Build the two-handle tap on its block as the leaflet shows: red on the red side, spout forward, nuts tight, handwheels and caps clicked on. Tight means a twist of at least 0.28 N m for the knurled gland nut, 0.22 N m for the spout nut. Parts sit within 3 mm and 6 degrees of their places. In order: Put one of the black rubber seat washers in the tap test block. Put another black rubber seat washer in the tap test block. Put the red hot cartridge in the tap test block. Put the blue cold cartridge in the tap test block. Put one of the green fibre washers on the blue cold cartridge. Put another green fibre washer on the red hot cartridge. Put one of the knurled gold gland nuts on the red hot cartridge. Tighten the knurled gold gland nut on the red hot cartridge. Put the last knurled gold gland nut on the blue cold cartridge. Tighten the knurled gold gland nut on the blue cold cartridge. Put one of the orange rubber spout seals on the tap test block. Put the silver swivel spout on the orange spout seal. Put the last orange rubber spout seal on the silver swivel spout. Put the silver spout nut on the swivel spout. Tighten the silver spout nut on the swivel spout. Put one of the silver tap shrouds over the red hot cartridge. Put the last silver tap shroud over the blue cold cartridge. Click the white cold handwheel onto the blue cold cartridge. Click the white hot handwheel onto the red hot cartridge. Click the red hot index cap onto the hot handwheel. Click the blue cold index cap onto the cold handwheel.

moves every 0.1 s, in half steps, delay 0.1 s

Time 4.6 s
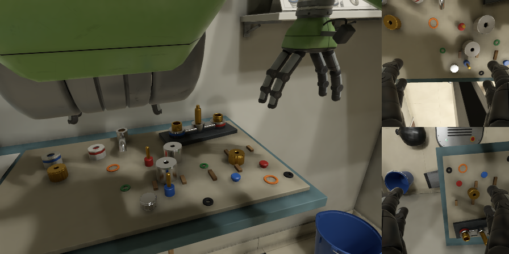C524 R556534368500600500403500477126t518427647i518573647m482573647r482427647e587499303 L465534354500600500597500525126t518574647i518426647m482426647r482574647e488498286

R503518494500532500500t500511500i500489500m500489500r500511500
R501530492500546500500t500508499i500490499m500490499r500510499
R502540490500556500500t500505500i500489500m500489500r500511500
R504550489500568500500t500505500i500489500m500489500r500511500e507536485
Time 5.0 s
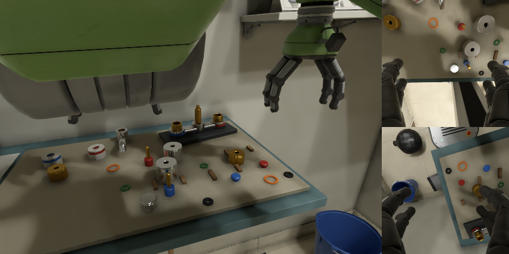C524 R557538367500600500400500501103t518440647i518559647m482559647r482441647e587503302 L465534354500600500597500525126t518574647i518426647m482426647r482574647e488498286

R506558489500576500500t500506500i500488500m500488500r500512500e510532481
R504564489500582500500t500507500i500489496m500489496r500511496e510536479
R502566488502584500500t500508500i500488491m500488491r500512491e507546483 Le500502502
R502564488502578500500t500509500i500487485m500487485r500513485e507548483 Le500498500
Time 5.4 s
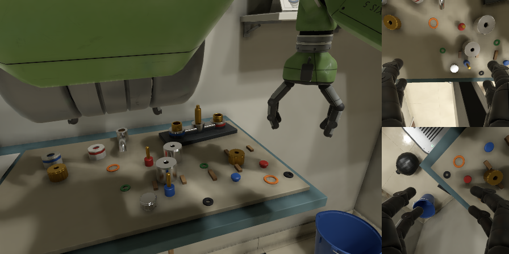C524 R557550365500600499415501552081t518448647i518545646m482545646r482455646e589511299 L465534354500600500597500525126t518574647i518426647m482426647r482574647e488499286

R502560490502570500500t500509496i500489488m500489488r500511488
R501556492500558500500t500509492i500490493m500490493r500510493
R501550494500546500500t500509489i500496498m500496498r500504498
R503542496500532500500t500511488i500496499m500496499r500504499
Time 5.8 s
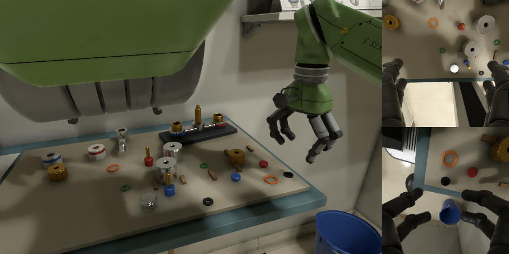C524 R558564363500600500452500588053t518460643i518529631m482529631r482471631e590521296 L465534354500600500597500525126t518574647i518426647m482426647r482574647e488499286

R503534496502520500500t500510492i500496500m500496500r500504500
R503526496t500508496i500497500m500497500r500503500
R501516496t500498502i500496499m500496499r500504499
R500506498t500506497i500487495m500487495r500513495
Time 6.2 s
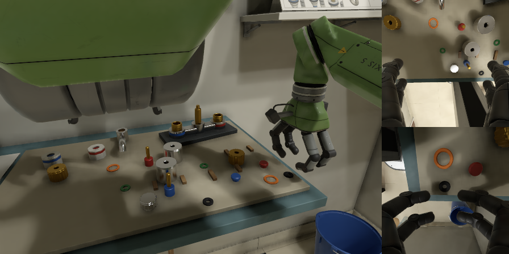C524 R558572362501600500467500594035t518473631i518524631m482524631r482476631e591524294 L465534354500600500597500525126t518574647i518426647m482426647r482574647e488499286

R500502498t500501499i500499500m500499500r500501500
Rt500503499i500504502m500504502r500496502
Ri500507502m500507502r500493502
Rt500501500
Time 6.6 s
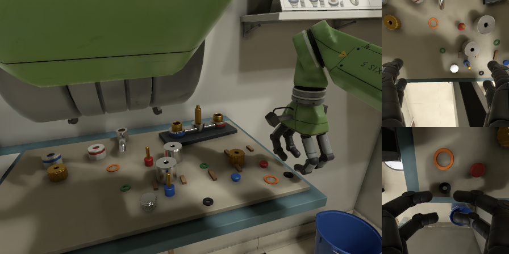C524 R558573362501600500467500594029t518475631i518521630m482521630r482479630e591525294 L465534354500600500597500525126t518574647i518426647m482426647r482574647e488499286

Ri500501500m500501500r500499500
R503498496
hold
hold
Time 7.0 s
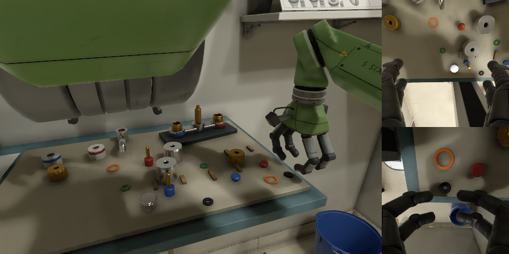C524 R558573362501600500467500594032t518476631i518524630m482524630r482476630e591525294 L465534354500600500597500525126t518574647i518426647m482426647r482574647e488499286

hold
R500504498
R502512498
R502522498
R500528498
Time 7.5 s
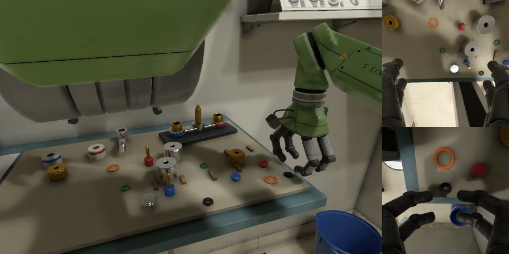C524 R558574362500600500467500594032t518476631i518524630m482524630r482476630e591525294 L465534354500600500597500525126t518574647i518426647m482426647r482574647e488499286

R500528498
R500522500
R500516500
R502510498
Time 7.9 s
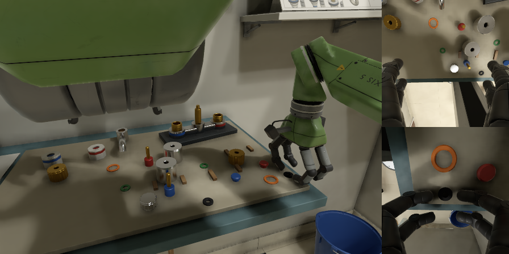C524 R558580362501600500467500594032t518476631i518524630m482524630r482476630e591526293 L465534354500600500597500525126t518574647i518426647m482426647r482574647e488499286

hold
hold
hold
Rt500503501i500498501m500497500r500503500
Rt500508501i500492501m500492500r500508500
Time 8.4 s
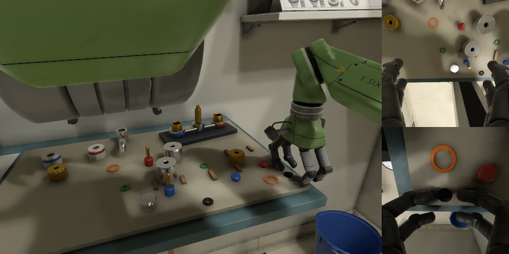C524 R558580362500600500467500594031t518476630i518523630m482524630r482476630e591527293 L464534354500600500597500525126t518574647i518426647m482426647r482574647e488499286

Rt500503501i500497501m500497500r500503500
R501504496t500503499i500495498m500495498r500505498
Rt500506497i500490495m500490495r500510495
Rt500508496i500487493m500487493r500513493
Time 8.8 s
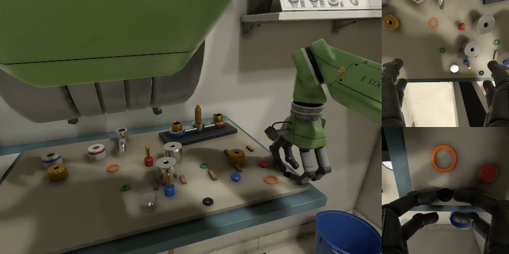C524 R558581362500600500467500594019t518482629i518518629m482517629r482483629e591527293 L465534354500600500597500525126t518574647i518426647m482426647r482574647e488499286

R500500498i500489495m500490495r500510495
Rt500508497i500487495m500493498r500507498
R500496498t500509497i500486494
R500490498m500496500r500504500
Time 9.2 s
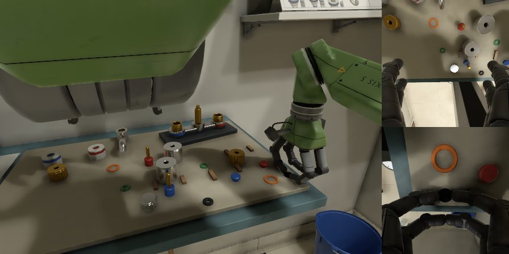C524 R558580362500600500467500594016t518484629i518516629m482507625r482493625e591527293 L465534354500600500597500525126t518574647i518426647m482426647r482574647e488499286

R502480498t500511495i500484492m500495498r500505498
R500472502
R494468513500496500500t500510495i500485493m500496498r500504498
R485468526500488500500t500509495i500487493m500497499r500503499
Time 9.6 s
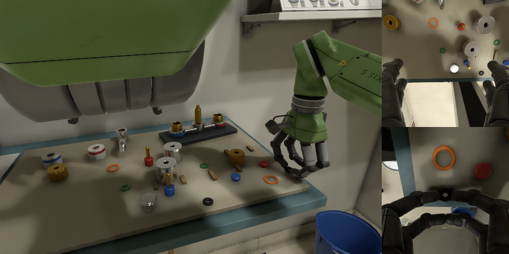C524 R558576363500600500466500594015t518485631i518516630m482506626r482494626e591526293 L465534354500600500597500525126t518574647i518426647m482426647r482574647e488499286

R478468543498482500500t500508496i500488494m500498500r500502500
R471472558498478500500t500507496i500489494m500500501r500501500
R467472567500474500500t500506497i500490495m500501501r500499501
R467474571502470500500t500505498i500491496m500501501
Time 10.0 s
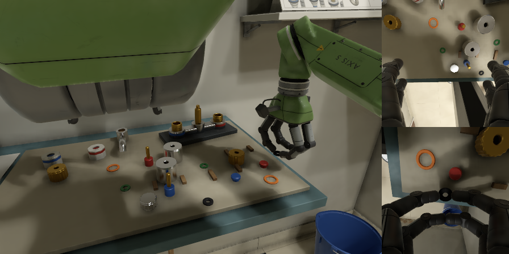C524 R553570373501600500454501589015t518485631i518516631m482507627r482493627e586524304 L465534354499600500597500525126t518574647i518426647m482426647r482574647e488499286

R459472578502466500500i500492496m500502501r500498501
R451472587500464500500t500504498
R446472596500460502500i500493497r500498501
R445472600502458502500m500501500
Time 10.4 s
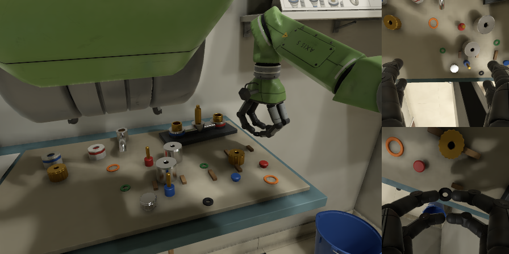C524 R543564391501600499433501574015t518485631i518516631m482509628r482492628e578520321 L465534354499600501597500525126t518574647i518426647m482426647r482574647e488499286

R443474599502458500500i500492496
R441478597502458500500t500505497m500499500r500501500e450446593
R447482590502462502500i500491495m500499499r500501499
R453484579504466503500r500502499
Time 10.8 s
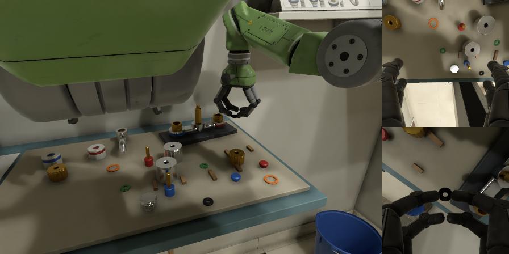C524 R531560412501600499413502550015t518485631i518516631m482509628r482491628e566511343 L464534354499600500597500525126t518574647i518426647m482426647r482574647e488499286

R462490564504470503500
R470496553504476503500m500499500
R478504541502482502500
R485510528502488502500
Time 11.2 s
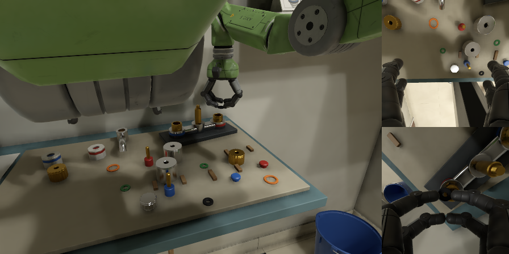C524 R522558426501600499405501531015t519485631i518516631m482508627r482492628e559500357 L464534354499600500597500525126t518574647i518426647m482426647r482574647e488499286

R494514513
R500512502504498501500
R503506496
Ri500492496m500501500r500499500
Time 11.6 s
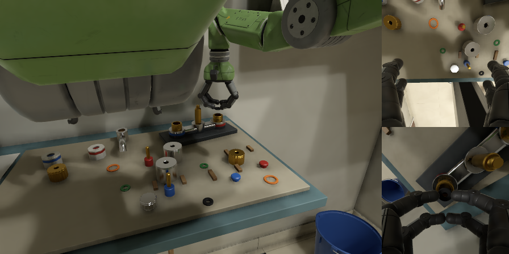C524 R521561428501600500404501527015t519485631i518516631m482508627r482492628e557497360 L464534354500600500597500525126t518574647i518426647m482426647r482574647e488499286

hold
hold
R502506500
R502512502i500491496m500499500r500501500
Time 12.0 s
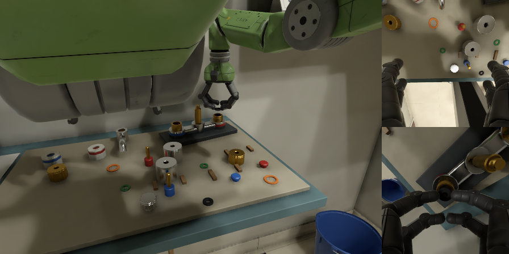C524 R521561428500600500404500527015t519485631i518516631m482508628r482492628e557498360 L464534354500600500597500525126t518574647i518426647m482426647r482574647e488499286

R502516502t500506496i500491495
R502516500
R502516498
R500510500
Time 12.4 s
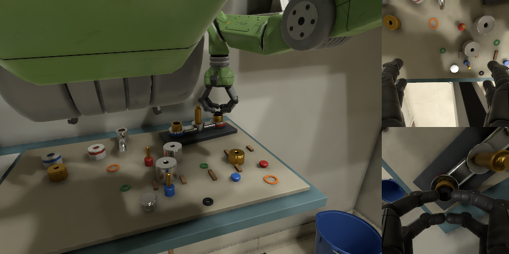C524 R521565429500600500404500527015t519485631i518516631m482508628r482492628e557498360 L464534354500600500597500525126t518574647i518426647m482426647r482574647e488499286

R500504500
Rt500505497i500492496m500501500r500499500
hold
hold
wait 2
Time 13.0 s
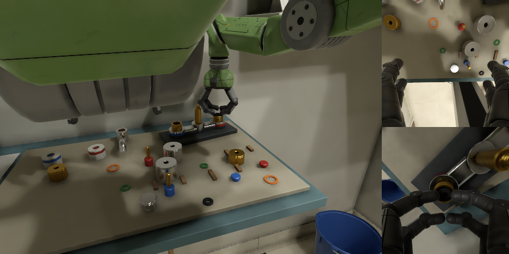C524 R521566429500600500404500527015t519485631i518516631m482509628r482491628e556498361 L464534354500600500597500525126t518574647i518426647m482426647r482574647e488499286

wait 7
Rt500503499i500496498 L505498497500504500500t500494500i500506500m500506500r500494500
Rt500500499i500499500 L509496496500510500500t500489500i500511500m500511500r500489500
Rt500499500i500501500m500501500r500499500 L516500493500518500500t500489500i500511500m500511500r500489500
Rt500498500i500502500m500502500r500498500 L523506488500526500500t500491500i500511500m500511500r500489500
Rt500497500i500503500m500503500r500497500 L527510487500530500500t500494500i500511500m500511500r500489500
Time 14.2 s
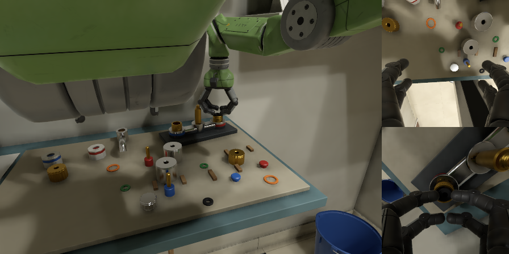C524 R521566430500600500404500527015t519484631i518516631m482509628r482491628e556498361 L466534353500600500598500518111t518564647i518436647m482436647r482564647e489499285

Rt500496500i500504500m500504500r500496500 L527514487500532500500t500495500i500511500m500511500r500489500
R502492498t500494500i500508500m500509501r500491501 L527514489500532500500t500495500i500511500m500511500r500489500
R504482499t500496500i500506500m500509502r500491502 L527514489500532500500t500493500i500511498m500511498r500489498
R505468495500498500500t500499500i500502500m500507502r500493502 L527514489500532500500t500492500i500511493m500511493r500489493
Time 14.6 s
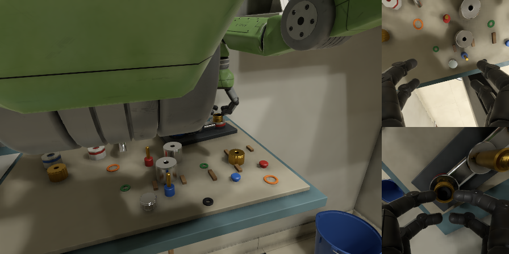C524 R521566429500600500404500527025t519480631i518520631m482514628r482486628e556498361 L472537351499600501600501495090t518556647i518450647m482450647r482550647e490502281

R509458485500496500500i500498500 L527516487500532500500t500491499i500512487m500512487r500488487
R522454467500488500500m500502501r500498501 L527516487500530498500t500491497i500512486m500512486r500488486
R538456450498478500500 L527514487500530498500t500491493i500511491m500511491r500489491
R553462434498470500500 L527516487500532500500t500491490i500510496m500510496r500490496
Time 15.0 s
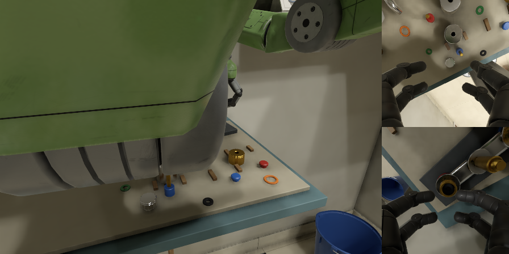C524 R523558427500600501403500523027t519478631i518522631m482521630r482480630e559500357 L477540349500600501596501472062t518544646i518466635m482466635r482534635e491505278

R560466426498466500500 L529518487500532500500t500489487i500503499m500503499r500497499
R563470422498466500500e523512466 L529520487500532500500t500490491i500504500m500504500r500496500e501500482
R562474426498466498500 L529522487500536500500t500492495i500502500m500502500r500498500
R555480435498470498500 L533530486500546500500t500494499
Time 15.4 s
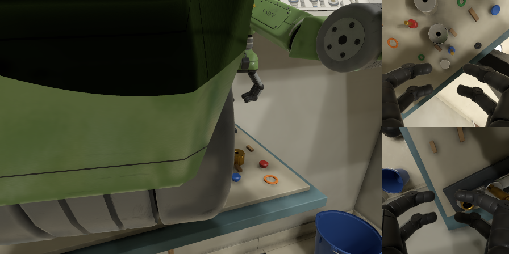C524 R535550412499600501400499500026t519479631i518521631m482521630r482479630e567506344 L483544346500600501586501450040t518530632i518474631m482474631r482526631e492508274

R545488443498474498500 L542538483500556500500t500505504i500503499m500503499r500497499
R537492456498480500500 L548546480500564500500t500499500i500507497m500507497r500493497
R529498465496484499500 L555552478500570498500t500497499i500499500m500499500r500501500e493528474
R519504475496490497500e510486477 L553552475500566498500i500498501m500498501r500502501
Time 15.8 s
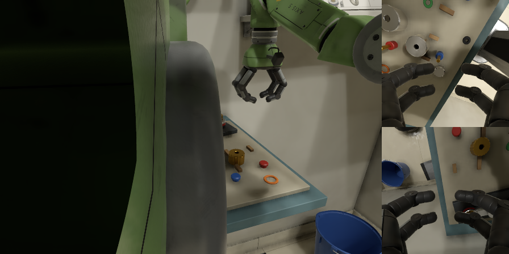C524 R545547400499600502402499481026t519479631i518521631m482521630r482479630e574507332 L491552343500600501560501420035t518529633i518478630m482478630r482522630e491513270

R511506486498494498500e507484485 L549552477500558500500
R504504491e503494492 L535550486500542500500e494520491
L521550494500526498500
L509548498500512498500
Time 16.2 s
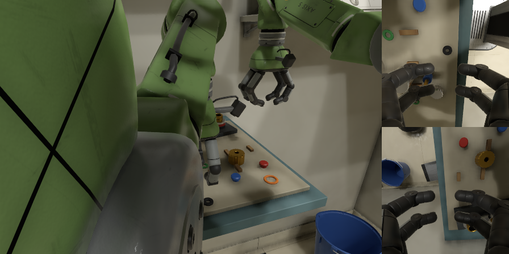C524 R548548397500600500403500476026t519479631i518521631m482521630r482479630e576506328 L501564339500600500522501402032t518525631i518477631m482477631r482523631e489518266

L502544498
L500530498
L501518496
hold
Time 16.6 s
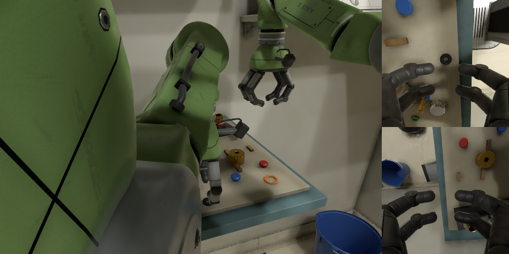C524 R548548397500600500403500476026t519479631i518521631m482521630r482479630e576506328 L502573339500600500516500401032t518524631i518477631m482477631r482523631e488521265

hold
hold
hold
L500504500
L500510500
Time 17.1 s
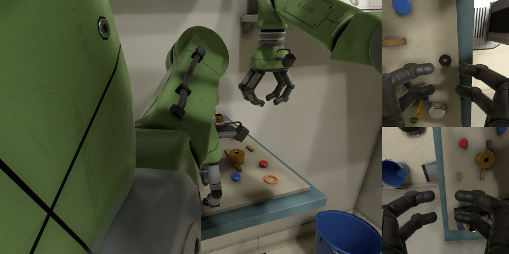C524 R548548397500600500403500476026t519479631i518521631m482521630r482479630e576506328 L502574339500600500517500401032t518524631i518477631m482477631r482523631e488521264

L498518498
L498524498
L500524498
L500520498
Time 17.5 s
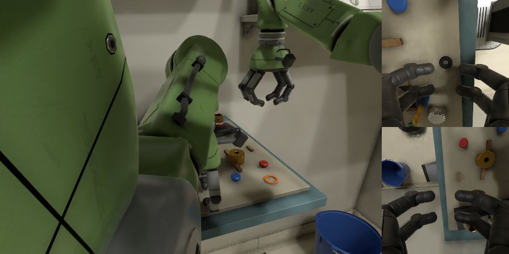C524 R548548397500600500403500476026t519479631i518521631m482521630r482479630e576506328 L502578339500600500517500401032t518524631i518477631m482477631r482523631e488522264

L500514498
L500508498
L500504498
Lt500499500
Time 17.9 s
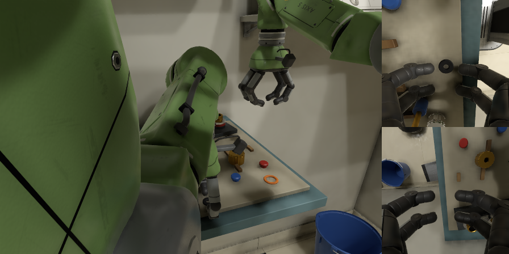C524 R548548397500600500403500476026t519479631i518521631m482521630r482479630e576506328 L502581339501600501517500401032t518524631i518477630m482477630r482523630e488523264

Li500499500m500499500r500501500
hold
Lt500497500i500502500m500502500r500498500
Lt500492501i500508501m500508501r500492501
Lt500497500i500503500m500503500r500497500
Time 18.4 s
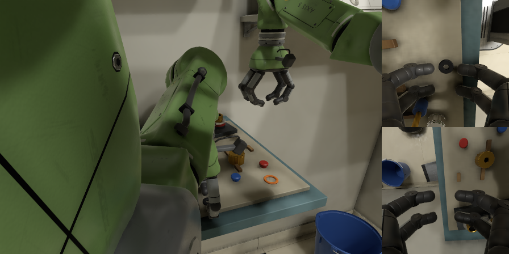C524 R548548397500600500403500476026t519479631i518521631m482521630r482479630e576506328 L502581339501600501517501401029t518522630i518478630m482478630r482523630e488523264

L501502496t500497499i500505498m500505498r500495498
Lt500494497i500510495m500510495r500490495
Lt500492496i500513493m500513493r500487493
Lt500493497i500511495m500511495r500489495
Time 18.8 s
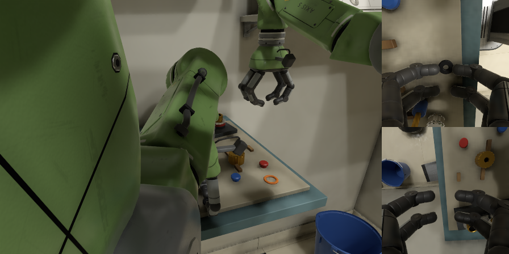C524 R548548397500600500403500476026t519479631i518521631m482521630r482479630e576506328 L502581339501600500517500401016t518516629i518484628m482487627r482513627e488523264

Lt500492497i500513495m500507498r500493498
Lt500491496i500514494
L501496496t500490496m500504500r500496500
L501490496i500515493m500504499
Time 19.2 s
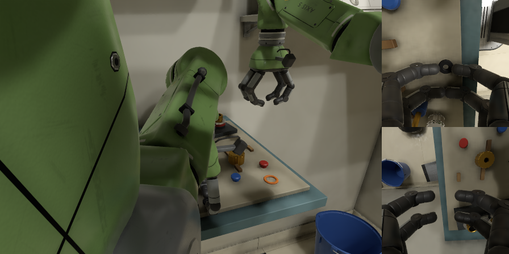C524 R548548397500600500403500476026t519479631i518521631m482521630r482479630e576506328 L502581339501600501517500401015t518516630i518484630m482493625r482507625e488523264

L500480498
L500472500500502500500t500492495i500513493m500503499r500497499
L498466510500504500500t500493495i500511494m500501499r500499499e505500517
L495464526500508500500t500494496i500510495m500499500r500501500e508502532
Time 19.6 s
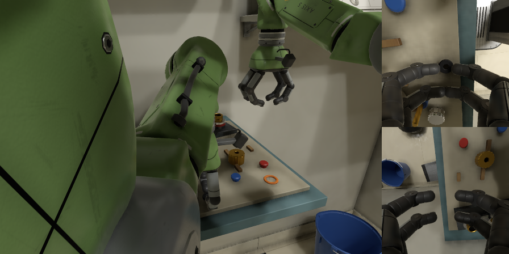C524 R548548397500600500403500476026t519479631i518521631m482521630r482479630e576506328 L502576339501600500516500401015t518516631i518485630m482494626r482507626e488522264

L490466543500514500500i500509496m500499501r500501501e511500549
L486470556500518500500t500495497i500508496m500499501r500502501e513500561
L481472568500522500500
L480472576500524500500
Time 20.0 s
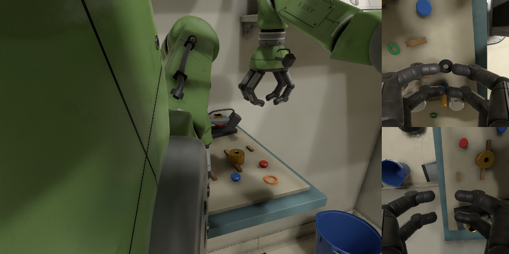C524 R548548397500600500403500476026t519479631i518521631m482521630r482479630e576506328 L499570349501600500505500400015t518516631i518485630m482492627r482508627e490522273

L480472588500528502500
L478476596500530502500
L478474608502534500500t500494496i500509495m500500499r500499499
L475474613502536500500
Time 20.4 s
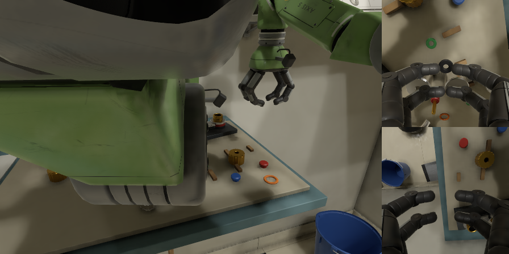C524 R548548397500600500403500476026t519479631i518521631m482521630r482479630e576506328 L494564369501600499484499401015t518516631i518485630m482492627r482509627e492520292

L471478613502534500500m500501499r500498499
L470482606502534500500t500493496i500511494
L476486597502532500500m500502499r500498499
L480488588504528501500
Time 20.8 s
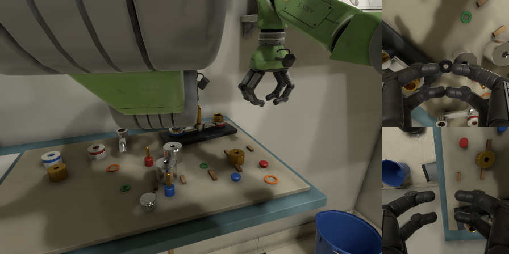C524 R548548397500600500403500476026t519479631i518521631m482521630r482479630e576506328 L488560393501600498459499409015t518515630i518485630m482493626r482507626e490515316

L484492576504522501500m500501500r500499500
L486496565504520501500
L489502547502516500500
L492508531502510500500
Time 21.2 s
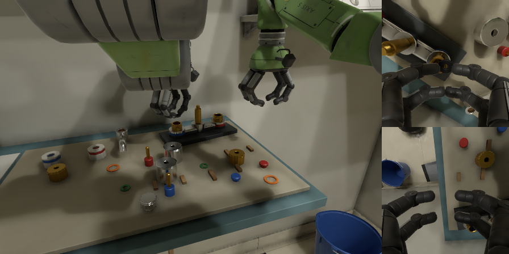C524 R548548397500600500403500476026t519479631i518521631m482521630r482479630e576506328 L484559409501600499444499417015t519515631i518485630m482493626r482507627e488507332

L497514514t500494497i500510495
L500514502i500509495m500499500r500501500
L500508498
Re499498504 L501502496502500500500e500510500
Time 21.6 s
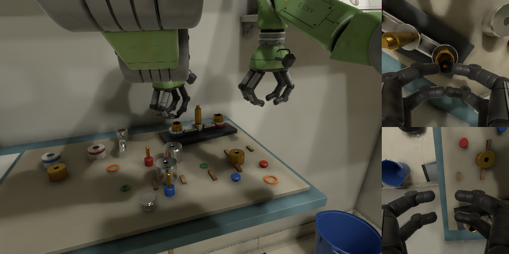C524 R548548397500600500403500476026t519479631i518521631m482521630r482479630e576506328 L483562412501600499442499419015t519516631i518485630m482493627r482508627e488506336

hold
L500498498
L500498500
L500504500
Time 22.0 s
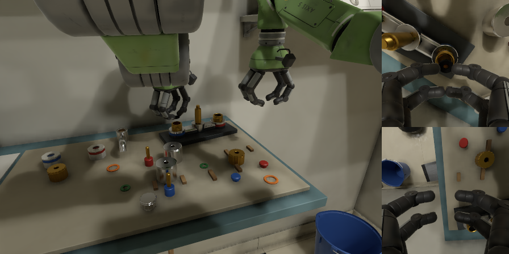C524 R548548397500600500403500476026t519479631i518521631m482521630r482479630e576505328 L483562412500600500442500419015t519516631i518485630m482492627r482508627e488507335

L502508500
L502512498t500494496i500510495m500501500r500499500
L502516498
L500514498
